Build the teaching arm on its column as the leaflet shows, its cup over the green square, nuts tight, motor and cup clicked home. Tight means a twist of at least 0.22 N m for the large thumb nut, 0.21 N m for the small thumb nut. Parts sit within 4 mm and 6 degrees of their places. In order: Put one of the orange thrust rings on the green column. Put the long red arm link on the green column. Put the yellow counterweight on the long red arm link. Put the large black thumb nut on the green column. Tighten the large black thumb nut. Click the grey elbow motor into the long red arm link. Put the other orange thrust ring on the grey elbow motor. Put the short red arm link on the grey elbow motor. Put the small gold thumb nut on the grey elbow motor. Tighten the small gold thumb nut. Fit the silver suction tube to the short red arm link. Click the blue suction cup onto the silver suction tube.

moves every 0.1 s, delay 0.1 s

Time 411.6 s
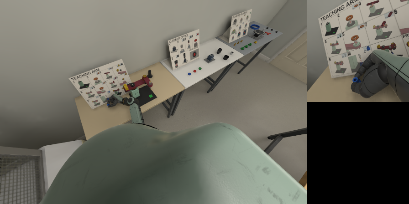C560 R401700360421553468462500593003t520538648i522571649m508551585r487549575e485660270 E466560

Ri501494499m500500496r500501497
R500498500m500500496r500501497
R502488499
R506479497t501507498i501494498m500501497r500501497
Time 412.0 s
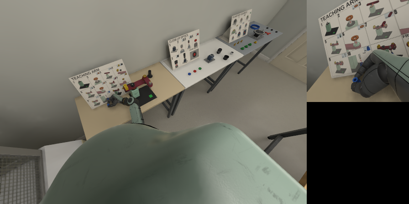C560 R401700360421553468462500593003t519539649i521571650m509552580r487549571e485660270 E466560

R520481490t501508498i501493498
R534489483500501500500t501510497i501492497r500501498
R543492479500502500500t501511497i501490497m500501498r500501499
R546493478t502512497i502489497
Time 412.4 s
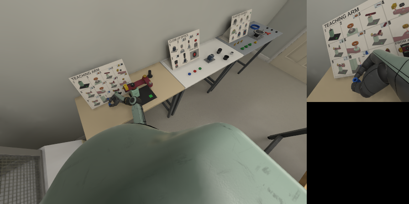C560 R410693356421553469464500593003t519539648i522570650m509553577r487551568e488662263 E466560

R547494479499501500500t502513496i502487496
R547494480499501500500t502515496i502486495
R549494484499501501500t502514496
R550494489500501501500t502514496i502486495
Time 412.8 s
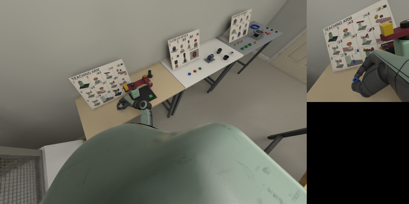C560 R431689347420554472467500594002t519540648i521569650m509554576r487551568e493664250 E466560

R551494494500501500500
R552495499499501499500
R551495505499501500500
R550495510500501500500
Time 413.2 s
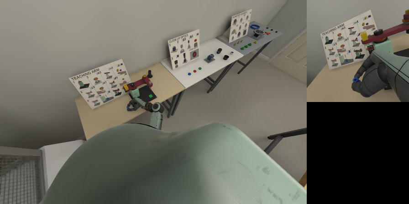C560 R453687344419553475470500595001t519541648i522569650m509554576r487551568e493664247 E466560

R550496515500501500500
R549497520499501500500
R546498525499501499500
R543498530500501499500
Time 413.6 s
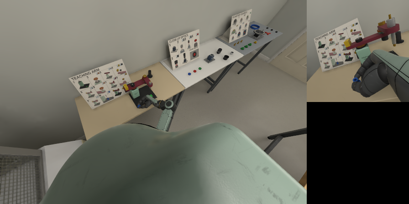C560 R475685350418552477473500596001t519541648i522569650m509554576r487551568e498663257 E466560

R539499535500502499500t503514496r500501499
R535500539500502499500
R530500542500502499500
R527500543500502499500
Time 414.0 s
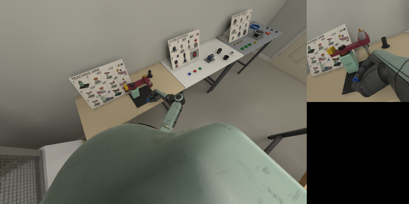C560 R492684365418553479475501597001t519541648i522569650m509554576r487552567e509658273 E466560

R525501542501502499500
R523500540501503499500
R516494528
R508488514
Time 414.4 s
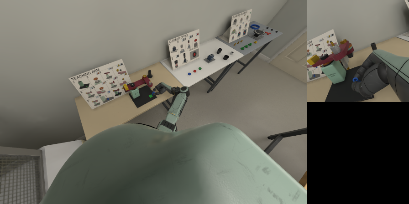C560 R504684384417552481478500597001t519541648i522569650m509554576r487552567e519648291 E466560

R503490505t504511497i502489497
Rt504506498i501493498
Rt503505499i501495499
Ri501494498r500499501
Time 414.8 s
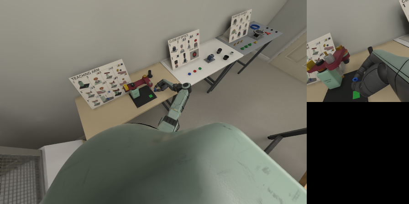C560 R506681388417553482479500598001t520541648i522569650m509554576r487552567e521646295 E466560

Rm500500501
hold
R499500499
R499500499
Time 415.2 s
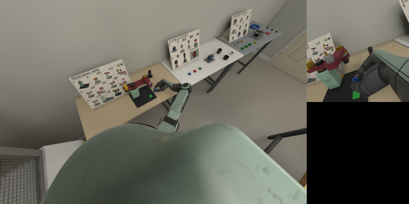C560 R506681388417553482479500598002t521540649i522570650m509554576r487551568e521646294 E466560

hold
hold
R492499498
R484498496
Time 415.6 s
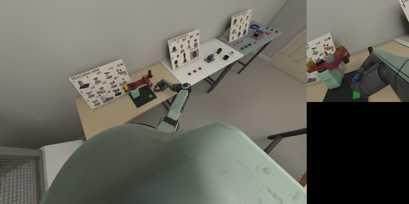C560 R506681387417553482479500598003t521540649i522570650m509554576r487551568e521646294 E466560

R480498495
R481498495
R485497496
R490496498
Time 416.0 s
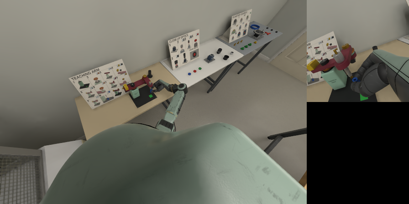C560 R497680386418554482479500598003t521540649i522570650m509554577r487551568e516650290 E466560

R495497499
hold
hold
hold
R500499500
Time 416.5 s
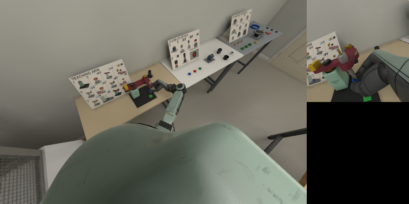C560 R495679385417553482479500598004t521539649i522571650m509554577r487551568e514651289 E466560

R500496500t500507498
R500495500
R500495500
R500495501
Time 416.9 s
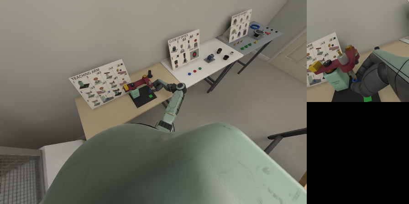C560 R495678385417553482479500598004t520539649i522571650m509554577r487551568e514651289 E466560

R500496502
R499498503
R499499504
R499498503
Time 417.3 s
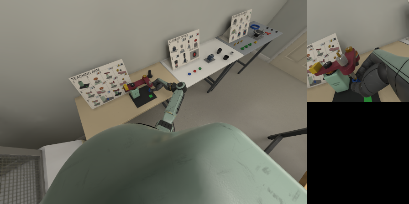C560 R495677386417553482479500598004t520539649i522571650m509554577r487551568e515650290 E466560

R500496501
R500495500
hold
R500499499
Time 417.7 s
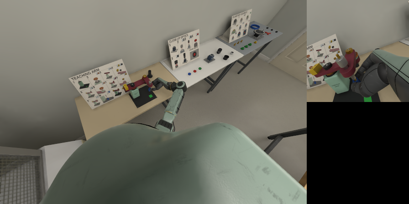C560 R495675387417553482479500598004t519539649i522571650m509554577r487551568e515650290 E466560

R500500498
R501501497
R501503496
R501502497
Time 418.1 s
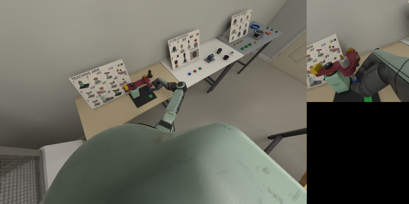C560 R495675386417553482479500598004t520539649i522571650m509554577r487551568e515650290 E466560

hold
hold
hold
R500505500
R500510499
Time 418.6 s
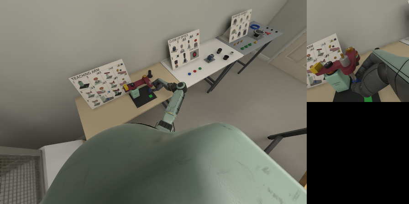C560 R496676385417553482479500598004t520539649i522571650m509554577r487551568e515651289 E466560

R499512499
R499510500
R500506500
hold
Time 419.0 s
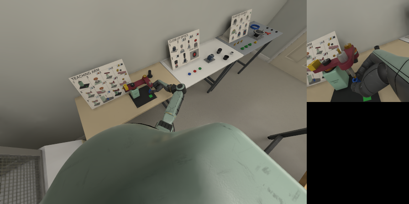C560 R495681385417553482479500598004t520539649i522571650m509554577r487551568e515651289 E466560

hold
hold
R500499500
R500497500
R500495500
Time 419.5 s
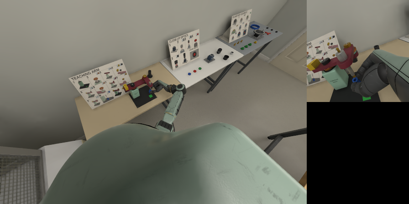C560 R496681385417553482479500598004t520539649i522571650m509554577r487551568e515651289 E466560

R500494500
R500494500t503508498
R500494500
R500495501
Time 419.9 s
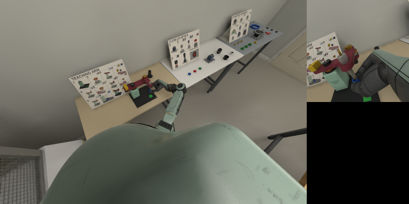C560 R496678385417553482479500598004t520539649i522571650m509554577r487551568e515651289 E466560

R499496501
R499497502
R499498504
R499498504
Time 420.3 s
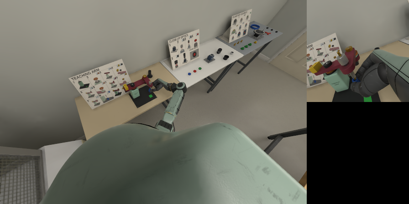C560 R495677386417553482479500598004t521539649i522571650m509554577r487551568e515651290 E466560

R499497503
R500497502
R500495501t501511497i501492498
Rt502513496i501491497
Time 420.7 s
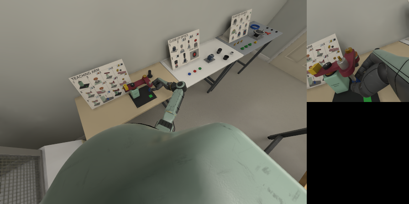C560 R495676387417553482479500598005t520538649i522570650m509554577r487551568e515650291 E466560

R500497501t502514496i501489497m500500499
R500498500t504515496i502488496
R500499498t504517495i502487495
R501501496i502486495
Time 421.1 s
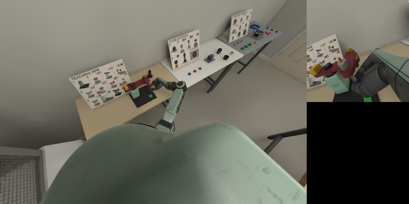C560 R495675387417553482479500598004t518538649i521570650m509554576r487551568e515650291 E466560

R501502495r500501499
R500503496t503512497i501490497
Rt502507498i501494498
Ri501493498
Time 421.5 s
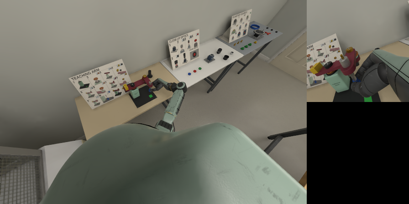C560 R495676385417553482479500598003t520539648i521571650m509554576r487552567e515651289 E466560

Rm500500501r500499501
hold
R500501500
R500502500
R500503500
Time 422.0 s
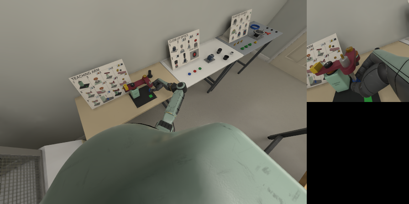C560 R496676385417553482479500598004t521539648i521571650m509554577r487551568e515651289 E466560

Rt500509498i501491497
Rt500510498i501489497
Rt500512497i502488496m500500499
Rt500513496i502486496
R500500500t500514496
Ri502486495r500501499
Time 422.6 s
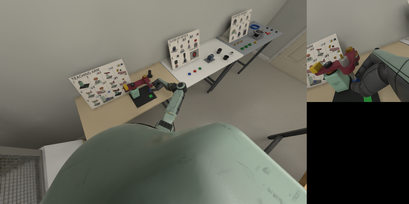C560 R496676386417553482479500598004t521540649i521571650m509554576r487551568e515651290 E466560

hold
hold
R500500500
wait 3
Rt501510497i502490497
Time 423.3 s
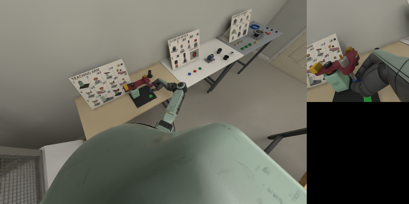C560 R496676386417553482479500598004t520539649i521572650m509554576r487552567e515650290 E466560

Rt500503499i500497499
Rt500499500i500501500
hold
Rt500499500i500501500
Rt500499500
Rt500496500i499503500
Rt500492500i499508499m500500502r500498504
Ri499510499m499499509r500498506
Rt499497500i499506500m499500507r500499506
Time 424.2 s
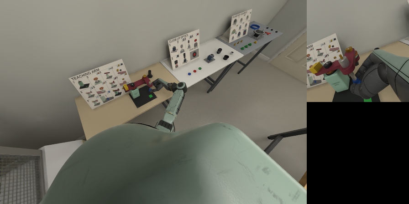C560 R496676386417553482479500598014t520533649i520578650m509553577r487551569e515650290 E466560

Ri500501500m500500504r500499507
Rm500498505r500499506
R503500500i500498500m500498505r500498505
R514500503r500499503
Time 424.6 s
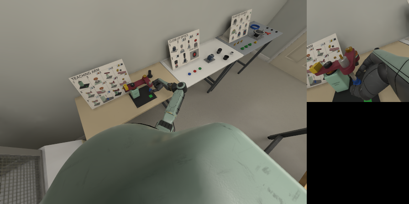C560 R496676385417553482479500598016t519531649i520581650m508551585r487549578e515651290 E466560

R525499505t500497500i499502500m500501502
R532496507t500494500i499506500m500501502
R535490507t500491500i499509500
R537480508t500489500i500511500m500501502
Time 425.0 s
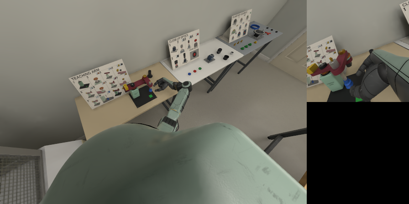C560 R507675388417553482479500598022t519527649i520585650m508552589r487548580e520647294 E466560

R539472509t500491500i500509500m500501501
R539469509
R537470508
R530476506
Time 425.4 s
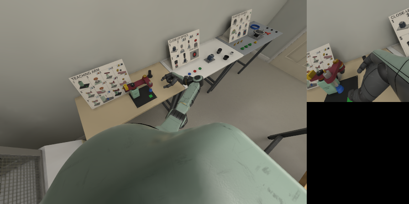C560 R525663392417553482479500598037t519517649i519595650m508553590r487548580e531637301 E466560

R521483504
R510491502
hold
hold
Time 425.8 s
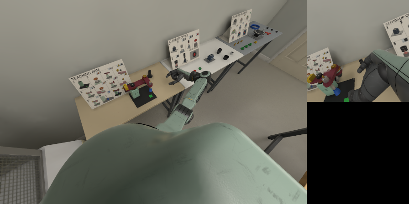C560 R532657393417553482479500598038t519517649i519595650m508553590r487548580e538630305 E466560

hold
R500500500
hold
hold
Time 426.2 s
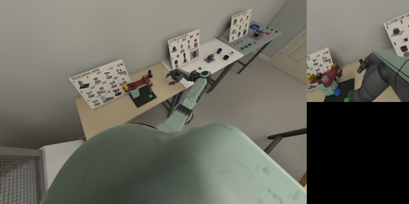C560 R532657393417553482479500598038t519517649i519595650m508553590r487548580e538630305 E466560

hold
hold
hold
